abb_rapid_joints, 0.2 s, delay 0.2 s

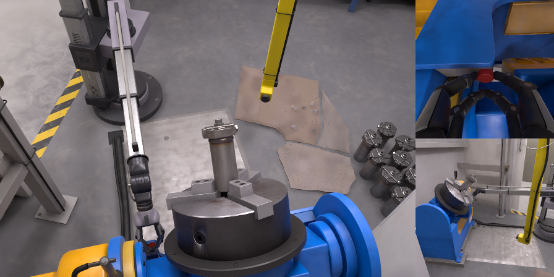R joints 66 287 287 0 -43 -90, 554 -1124 501, 30 -66 -69, 91 41 0, 24, tips 19 -18 146, 18 22 146, -18 5 146, -18 -5 146. Torso joints 340. Camera 815 -1565 1841, -9 59 -80, 98 19 3
MoveAbsJ [65.9,286.6,286.6,0.1,-43.4,-89.9], vmax, fine, tool0;
g_MoveTo 23.8;
Set_thumb [18.9,-18.2,146.4];
Set_index [18.4,21.6,146.2];
Set_middle [-18.4,5.1,145.7];
Set_ring [-18.4,-4.9,145.5];
Set_torso [340.4];

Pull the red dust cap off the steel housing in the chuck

MoveAbsJ [65.9,287.9,287.9,0.0,-44.1,-90.0], vmax, fine, tool0;
g_MoveTo 8.4;
Set_thumb [18.8,-3.9,140.2];
Set_index [18.4,0.9,138.4];
Set_middle [-18.4,-12.9,135.7];
Set_ring [-18.4,13.1,135.5];
